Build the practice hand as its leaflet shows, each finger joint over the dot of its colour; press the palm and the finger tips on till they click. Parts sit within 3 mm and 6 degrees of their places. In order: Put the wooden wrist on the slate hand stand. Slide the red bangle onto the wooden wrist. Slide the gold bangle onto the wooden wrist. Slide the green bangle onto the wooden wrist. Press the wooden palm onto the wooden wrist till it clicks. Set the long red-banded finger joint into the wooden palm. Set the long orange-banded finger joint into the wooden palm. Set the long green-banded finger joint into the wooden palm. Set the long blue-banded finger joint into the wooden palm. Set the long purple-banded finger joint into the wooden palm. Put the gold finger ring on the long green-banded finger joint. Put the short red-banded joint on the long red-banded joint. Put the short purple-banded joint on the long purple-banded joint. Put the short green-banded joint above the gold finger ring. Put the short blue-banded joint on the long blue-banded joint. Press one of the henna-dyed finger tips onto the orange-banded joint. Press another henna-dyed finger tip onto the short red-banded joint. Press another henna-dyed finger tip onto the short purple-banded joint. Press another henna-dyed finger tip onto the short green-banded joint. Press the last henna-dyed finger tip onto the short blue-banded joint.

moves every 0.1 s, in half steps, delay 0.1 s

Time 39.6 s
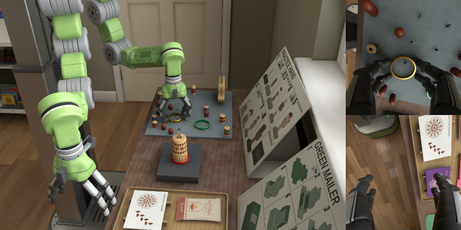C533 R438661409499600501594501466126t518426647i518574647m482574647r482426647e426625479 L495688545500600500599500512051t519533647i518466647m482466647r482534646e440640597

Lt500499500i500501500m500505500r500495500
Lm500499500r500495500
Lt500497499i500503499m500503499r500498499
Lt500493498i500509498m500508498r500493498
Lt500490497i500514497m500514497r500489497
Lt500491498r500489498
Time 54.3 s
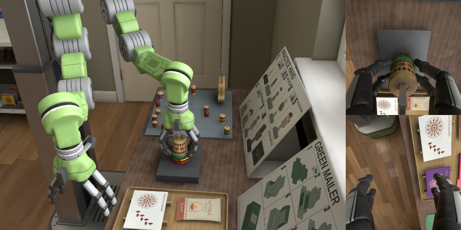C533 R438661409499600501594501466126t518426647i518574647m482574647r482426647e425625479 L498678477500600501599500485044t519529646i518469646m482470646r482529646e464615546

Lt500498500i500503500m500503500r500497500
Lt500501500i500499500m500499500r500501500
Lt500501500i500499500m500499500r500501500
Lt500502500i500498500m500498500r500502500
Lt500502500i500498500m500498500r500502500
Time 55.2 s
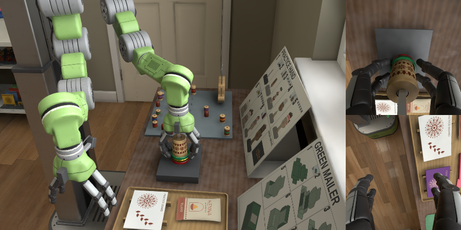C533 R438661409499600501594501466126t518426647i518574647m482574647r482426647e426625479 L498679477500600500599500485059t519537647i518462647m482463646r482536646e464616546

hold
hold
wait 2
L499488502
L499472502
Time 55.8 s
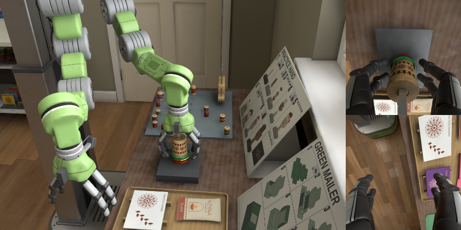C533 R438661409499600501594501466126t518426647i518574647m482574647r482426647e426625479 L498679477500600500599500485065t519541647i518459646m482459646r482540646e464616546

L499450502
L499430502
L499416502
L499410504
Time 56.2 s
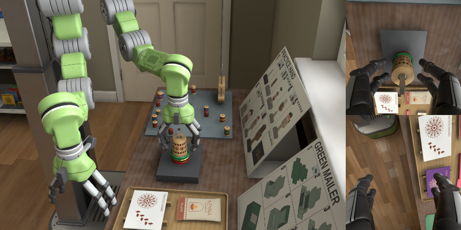C533 R438661409499600501594501466126t518426647i518574647m482574647r482426647e426625479 L499669476500600500599500485065t519541647i518459646m482459646r482540646e464615546

L501418511
L508432525t500497500i500503500m500503500r500497500
L521450553t500495500i500505500m500505500r500495500
L533466579i500505500
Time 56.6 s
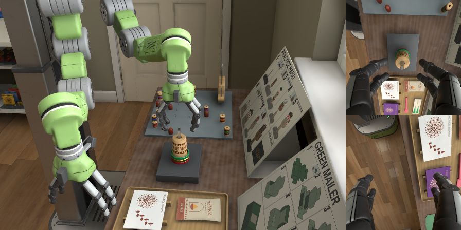C533 R438661409499600502594501466126t518426647i518574647m482574647r482426647e426625479 L500652479500600499599500485065t519540647i518459646m482460646r482540646e465611545

L537480595t500495500i500505500m500505500r500495500
L540490601t500495500i500505500m500505500r500495500
L543494604i500505500m500505500r500495500
L544494602i500502500m500502500r500499500
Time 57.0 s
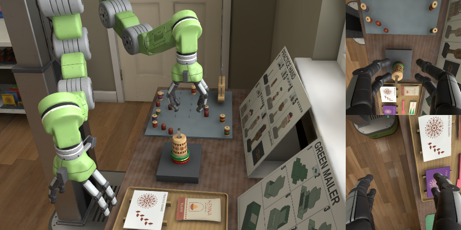C533 R438661409499600502594501466126t518426647i518574647m482574647r482426647e426625479 L508647497500600499599500486052t519534647i518466647m482466646r482534646e467613557

L544496602t500497500i500504500m500503500r500497500
L544496602t499500500i500501500m500500501r500500501
L545496605i500499500m500499500
L545496603t500501500i500499500m500499500r500501500
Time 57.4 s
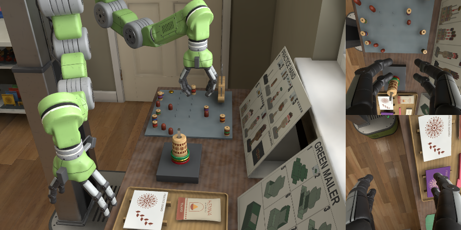C533 R438661409500600502594501466126t518426647i518574647m482574647r482426647e425625479 L517646519500600499599500485045t519531647i518469647m482469647r482531646e467612570

L545498603
L545498603
L545498605
L543498604
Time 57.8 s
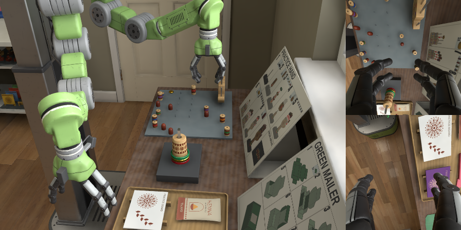C533 R438661409500600502594501466126t518426647i518574647m482574647r482426647e426625479 L527645541500600499599500485047t519532647i518468647m482468647r482532647e468611581

L542496602
L543496598
L537498588
L531498578
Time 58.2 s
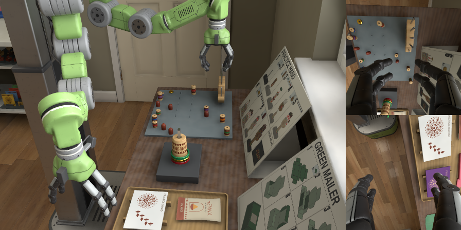C533 R438661409500600501594501466126t518426647i518574647m482574647r482426647e426625479 L537645563500600500599500485047t519532647i518468647m482468647r482532646e470609589

L525498564
L520498549
L514498535
L507498520
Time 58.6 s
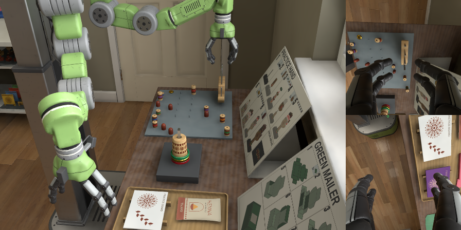C533 R438661409499600501594501466126t518426647i518574647m482574647r482426647e426625479 L543645577500600500599500485047t519532647i518468647m482468647r482532646e473608593

L501498511
hold
L498500501
hold
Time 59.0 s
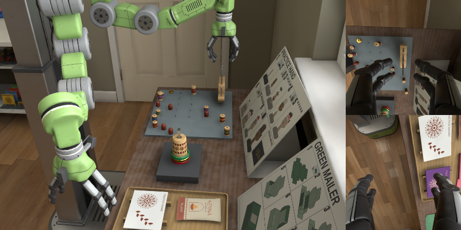C533 R438661409499600501594501466126t518426647i518574647m482574647r482426647e426625479 L544645579500600500599500485047t519532647i518468647m482468647r482532646e474607594

L498502501t500498500i500502500m500502500r500498500
L498512501t500496499i500505499m500506499r500495499
L498530501t500499500i500502500m500502500r500498500e494512500
L499554502e489520501
Re500498500 L498576501e489536501
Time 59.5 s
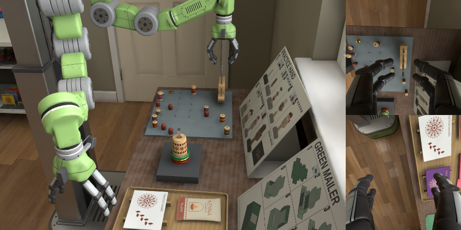C533 R438661409499600501594501466126t518426647i518574647m482574647r482426647e426625479 L544648579500600500599500485042t519529646i518471646m482471646r482529646e473609594

L498580501i500499500
L498572501
L499560502
L498546501
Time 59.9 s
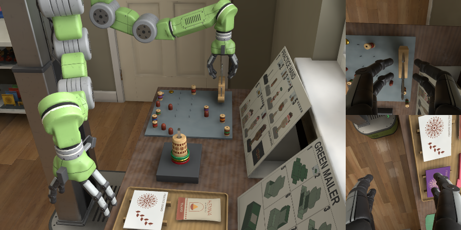C533 R438661409499600501594501466126t518426647i518574647m482574647r482426647e425625479 L544664579499600500599501485044t519530647i518470646m482470647r482530646e471617594

L499530502
L499516502
L499506502
hold
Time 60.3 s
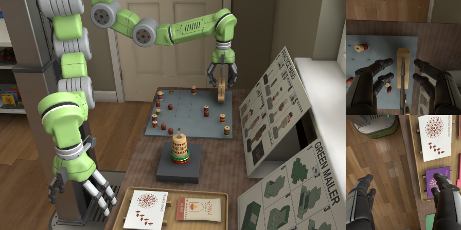C533 R438661409499600501594501466126t518426647i518574647m482574647r482426647e425625479 L544672579500600500599500485044t519530647i518470646m482470647r482530646e470621594

hold
Lt500497500i500502500m500503500r500497500
Lt500495500i500505500m500505500r500495500
Lt500495500m500505500
Lt500495500i500505500m500505500r500495500
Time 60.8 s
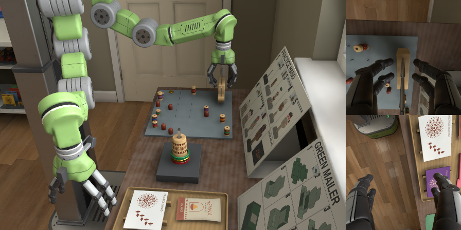C533 R438661409499600501594501466126t518426647i518574647m482574647r482426647e425625479 L544672579500600500599500485040t519528647i518472646m482473647r482528646e470621594

Lt500495500i500505500m500505500r500495500
Lt500495500m500505500r500495500
Lt500495500i500505500m500505500r500495500
Lt500495500i500504500m500505500r500495500
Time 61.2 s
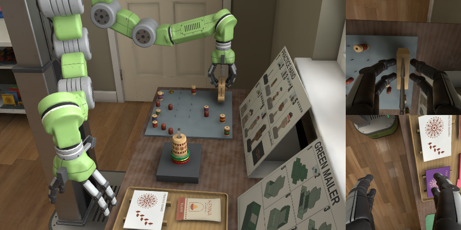C533 R438661409499600501594501466126t518426647i518574647m482574647r482426647e425625479 L544672579500600500599500485027t519521647i518478646m482478647r482522646e470621594

Lt500495500i500505500m500501500r500495500
Lt500495498i500507498m500508497r500493498
Lt500485493i500522491m500524490r500479491
Lt500475487i500536481m500537480r500466481
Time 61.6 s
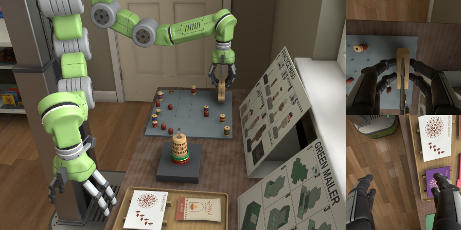C533 R438661409499600501594501466126t518426647i518574647m482574647r482426647e425625479 L544672579500600500599500485022t519518647i518480647m482480647r482518647e470621594

Lt500473485i500539478m500539477r500463478
Lt500474486m500538478
L498498501r500464479
hold
hold
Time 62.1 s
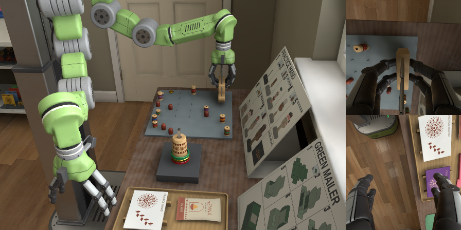C533 R438661409499600501594501466126t518426647i518574647m482574647r482426647e425625479 L544672579500600500599500485019t519516646i518481646m482482646r482517646e470621594

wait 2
L499490502
L498478501
L498462501
L497448497
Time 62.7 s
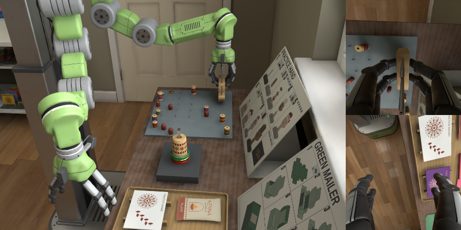C533 R438661409499600501594501466126t518426647i518574647m482574647r482426647e425625479 L544671579500600500599500485019t519516646i518481646m482482646r482517646e470620594

L488442482
L479442461
L469448436
L462456418
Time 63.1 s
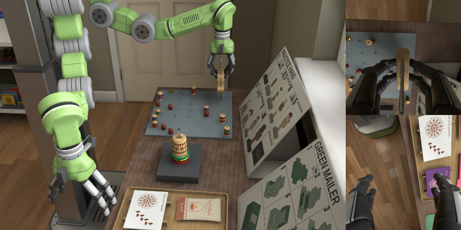C533 R438661409499600501594501466126t518426647i518574647m482574647r482426647e425625479 L542659575500600500599500485019t519516646i518481646m482482646r482517646e470615593

L457462410e487476470
L454468405e487472470
L454472405
L456474406
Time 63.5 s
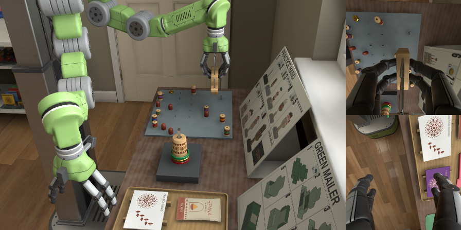C533 R438661409499600501594501466126t518426647i518574647m482574647r482426647e425624479 L534650555500600501599500485019t519516646i518481646m482482646r482517646e467610587

L458474406
L456474406
L456474408
L456472408
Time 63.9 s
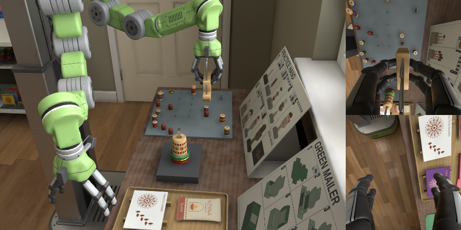C533 R438661409499600501594501466126t518426647i518574647m482574647r482426647e426624479 L524645534500600501599500485019t519516646i518481646m482482646r482517646e466607578

L456472408
L456472408
L456474408
L456476408
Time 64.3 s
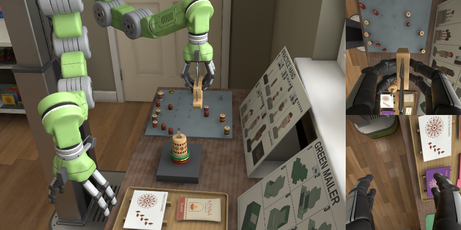C533 R438661409499600501594501466126t518426647i518574647m482574647r482426647e425624479 L515640514500600501599500486019t519516646i518481646m482482646r482517646e466603567

L456480408
L457484410
L461492420
L464496431
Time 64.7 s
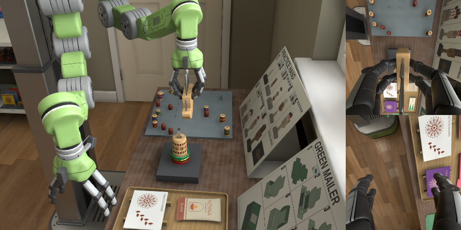C533 R438661409499600501594501466126t518426647i518574647m482574647r482426647e425624480 L506636493500600501599500486019t519516646i518481646m482482646r482517646e466598554

L470498442
L475500452
L485500471
L495498488
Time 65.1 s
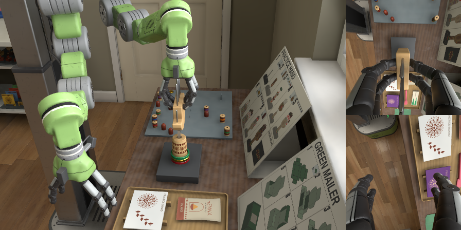C533 R438661409499600501594501466126t518426647i518574647m482574647r482426647e425624480 L499636479500600501599500485019t519516646i518481646m482482646r482517646e465597544

L499498498
hold
hold
hold
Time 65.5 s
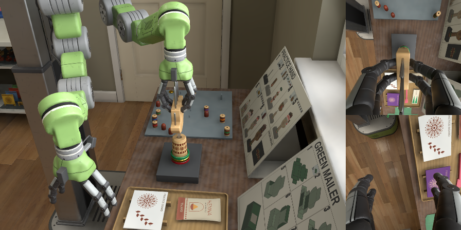C533 R438661409499600501594501466126t518426647i518574647m482574647r482426647e425624480 L498636477500600501599500485019t519516646i518481646m482482646r482517646e465597543

L501504504500502500500
L503510505500504500500
L503510505
L501506504
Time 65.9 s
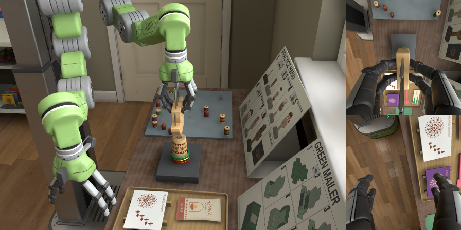C533 R438661409499600501594501466126t518426647i518574647m482574647r482426647e425624480 L499638477500600501599500484019t519516646i518481646m482482646r482517646e465597543

L499504504
L497504503
Lt500475487i500539477r500465480
hold
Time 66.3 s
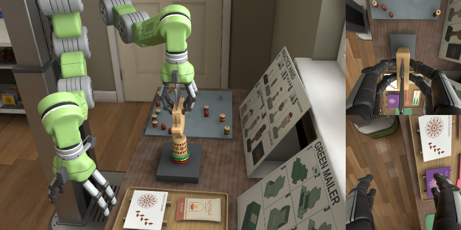C533 R438661409499600501594501466126t518426647i518574647m482574647r482426647e425624480 L499638477500600500599500484019t519516646i518481646m482482646r482517645e465598543

hold
L497500503
L497498503
L497496503
L498496506
